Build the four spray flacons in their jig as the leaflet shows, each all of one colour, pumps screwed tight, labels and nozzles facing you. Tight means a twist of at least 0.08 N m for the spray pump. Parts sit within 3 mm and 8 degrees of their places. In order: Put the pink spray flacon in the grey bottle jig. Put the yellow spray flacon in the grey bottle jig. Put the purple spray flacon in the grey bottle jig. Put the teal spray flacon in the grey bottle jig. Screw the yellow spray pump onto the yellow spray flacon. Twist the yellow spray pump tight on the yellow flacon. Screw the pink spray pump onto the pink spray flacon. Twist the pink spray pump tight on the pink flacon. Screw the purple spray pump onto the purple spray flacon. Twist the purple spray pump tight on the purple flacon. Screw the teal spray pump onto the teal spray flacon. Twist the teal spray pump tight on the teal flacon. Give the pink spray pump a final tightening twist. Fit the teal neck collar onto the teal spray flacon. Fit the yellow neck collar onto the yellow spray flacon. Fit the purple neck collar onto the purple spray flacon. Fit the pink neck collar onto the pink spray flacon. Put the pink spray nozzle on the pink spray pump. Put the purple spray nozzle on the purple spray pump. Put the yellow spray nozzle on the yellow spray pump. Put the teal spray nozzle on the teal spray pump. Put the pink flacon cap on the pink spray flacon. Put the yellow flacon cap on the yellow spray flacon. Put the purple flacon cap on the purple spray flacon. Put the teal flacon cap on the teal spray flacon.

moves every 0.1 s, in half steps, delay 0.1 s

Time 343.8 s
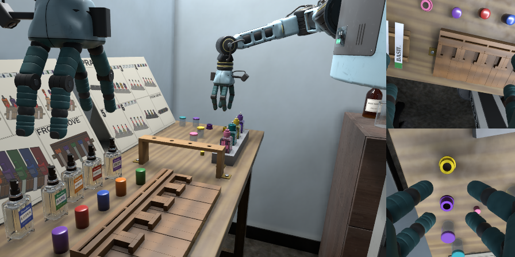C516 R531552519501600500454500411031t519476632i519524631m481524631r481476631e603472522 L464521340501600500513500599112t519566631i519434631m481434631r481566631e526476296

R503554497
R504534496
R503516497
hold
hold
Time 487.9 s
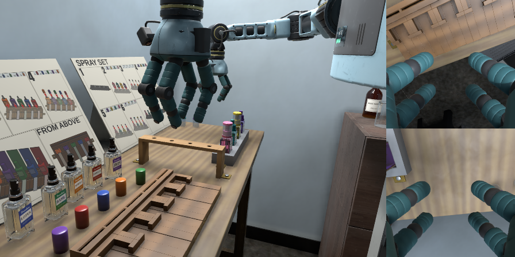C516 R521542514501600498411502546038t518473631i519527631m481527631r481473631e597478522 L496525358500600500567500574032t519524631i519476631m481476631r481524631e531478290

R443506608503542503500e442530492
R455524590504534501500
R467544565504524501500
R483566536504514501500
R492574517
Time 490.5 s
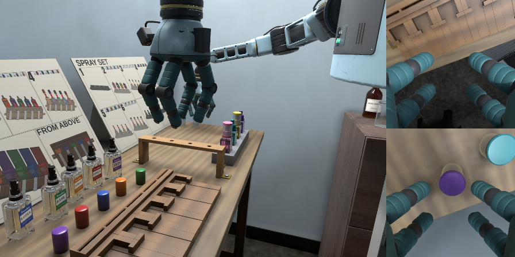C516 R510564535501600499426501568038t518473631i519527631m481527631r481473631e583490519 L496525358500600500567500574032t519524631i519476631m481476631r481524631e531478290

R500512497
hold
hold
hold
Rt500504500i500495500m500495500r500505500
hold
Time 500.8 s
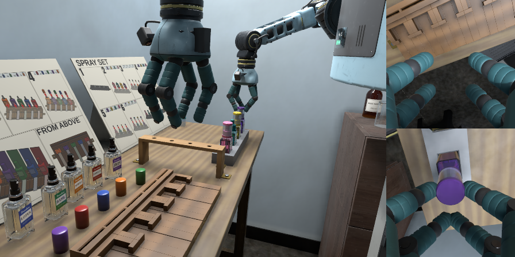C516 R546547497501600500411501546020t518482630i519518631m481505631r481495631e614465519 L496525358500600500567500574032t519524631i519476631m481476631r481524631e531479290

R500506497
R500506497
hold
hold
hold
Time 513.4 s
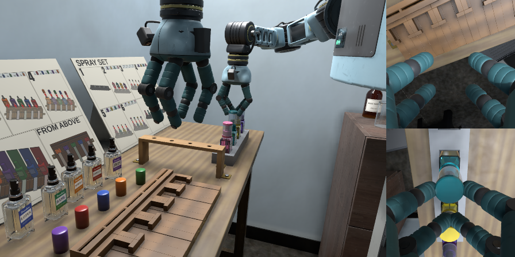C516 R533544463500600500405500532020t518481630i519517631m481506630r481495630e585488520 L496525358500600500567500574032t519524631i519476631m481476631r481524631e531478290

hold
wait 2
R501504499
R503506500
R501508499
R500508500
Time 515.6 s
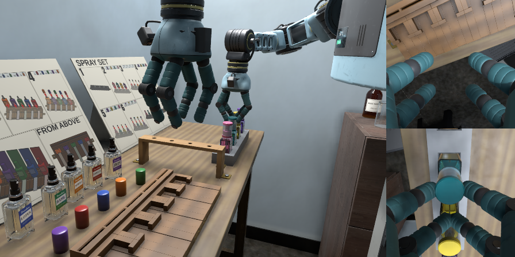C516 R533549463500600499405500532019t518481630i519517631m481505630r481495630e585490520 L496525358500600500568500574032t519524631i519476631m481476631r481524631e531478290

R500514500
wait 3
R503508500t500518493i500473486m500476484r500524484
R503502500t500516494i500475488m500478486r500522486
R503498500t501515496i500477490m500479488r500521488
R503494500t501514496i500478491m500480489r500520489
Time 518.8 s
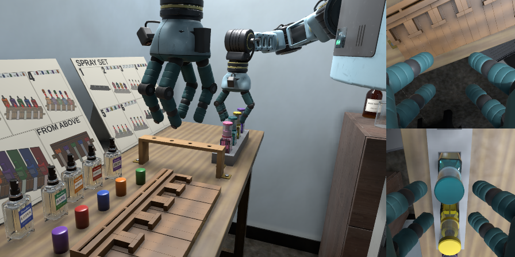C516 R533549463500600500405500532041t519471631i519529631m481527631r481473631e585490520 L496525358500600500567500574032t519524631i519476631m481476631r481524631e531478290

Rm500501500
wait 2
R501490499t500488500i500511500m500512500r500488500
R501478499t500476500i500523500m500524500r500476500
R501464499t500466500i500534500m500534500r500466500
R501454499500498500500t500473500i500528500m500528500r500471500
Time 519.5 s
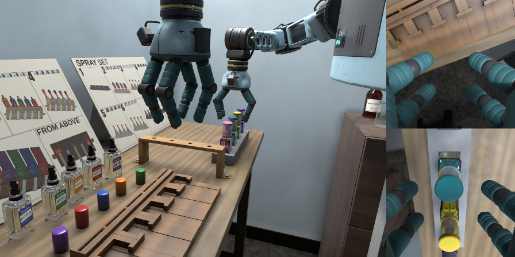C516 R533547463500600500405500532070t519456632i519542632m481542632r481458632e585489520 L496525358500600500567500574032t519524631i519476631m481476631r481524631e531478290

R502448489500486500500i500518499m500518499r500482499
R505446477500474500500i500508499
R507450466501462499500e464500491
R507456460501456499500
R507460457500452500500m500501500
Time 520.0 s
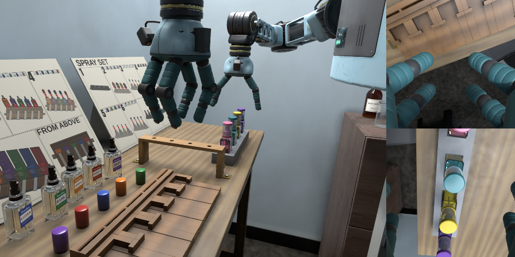C516 R534536460500600500402500518111t519434631i519566631m481565631r481435631e582488519 L496525358500600500567500574032t519524631i519476631m481476631r481524631e531478290

R510464457499450499500
R511464456500450500500
R512464457500452500500
R511464456500452500500
R511464456499452499500
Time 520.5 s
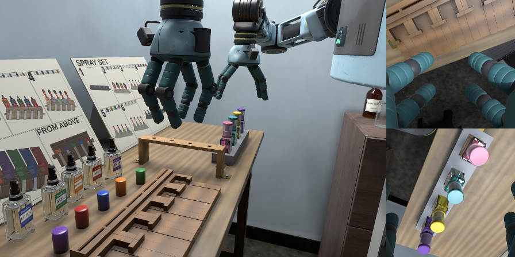C516 R535529451500600500401500483111t519434631i519566631m481566631r481435631e573489516 L496525358500600500567500574032t519524631i519476631m481476631r481524631e531478290

R510464457500450500500e448488477
R510464457500452500500e450470481
R507468463500460500500e457462485
R506474473500468500500
R505484483
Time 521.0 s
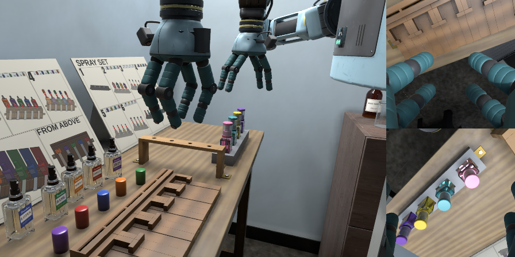C516 R537522442500600501412500452111t519434631i519566631m481566631r481435631e563486512 L496525358500600500567500574032t519524631i519476631m481476631r481524631e531478290

R504492493499490499500
hold
hold
R503500500500500500500
hold
Lt500512500i500488500m500488500r500512500
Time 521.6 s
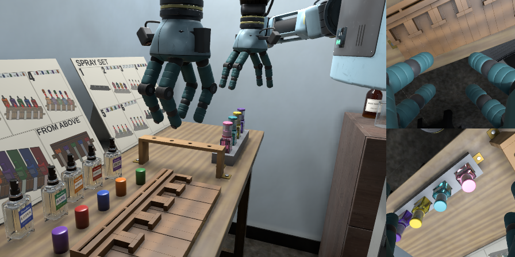C516 R537520441501600500416501446111t519434631i519566631m481566631r481435631e561485511 L496525358500600500567500574032t519524631i519476631m481476631r481524631e531478290

Lt500524500i500476500m500476500r500524500
Lt500533500i500466500m500466500r500534500
Lt500528500i500469500m500469500r500531500
Li500478499m500477499r500522499
Lt500510499m500488499
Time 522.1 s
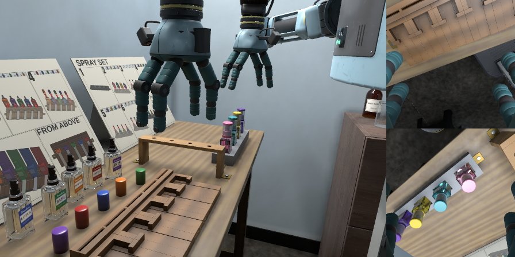C516 R537521441501600500416501446111t519434631i519566631m481566631r481435631e560485511 L496525358500600500567500574102t519560632i519442632m481442632r481558632e531478290

hold
hold
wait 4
L503500503
hold
hold
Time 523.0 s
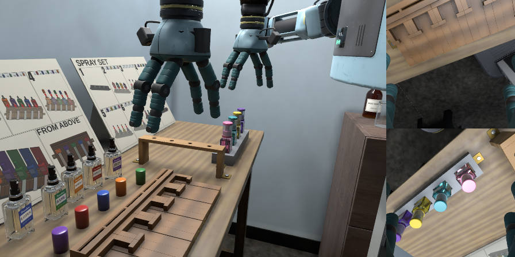C516 R537521441501600500416501447111t519434631i519566631m481566631r481435631e560485511 L496525358500600500568500574112t519567631i519434631m481434631r481566631e531478290

hold
hold
hold
hold
hold
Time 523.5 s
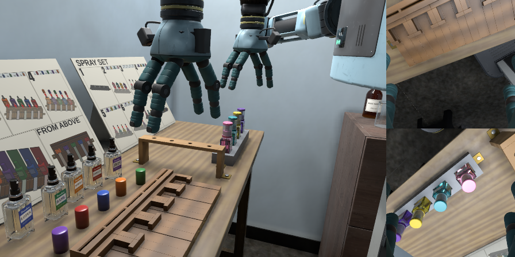C516 R537521441501600500416501447111t519434631i519566631m481566631r481435631e560485511 L496525358500600500568500574112t519567631i519434631m481434631r481566631e531478290

hold
hold
hold
hold
hold
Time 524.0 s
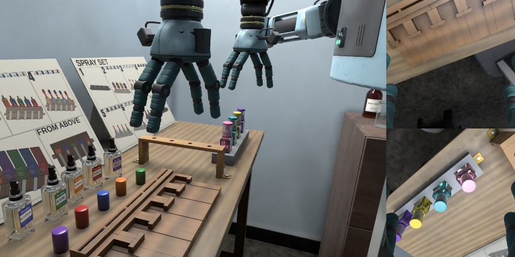C516 R537521441501600500416501447111t519434631i519566631m481566631r481435631e560485511 L496525358500600500568500574112t519567631i519434631m481434631r481566631e531478290

done
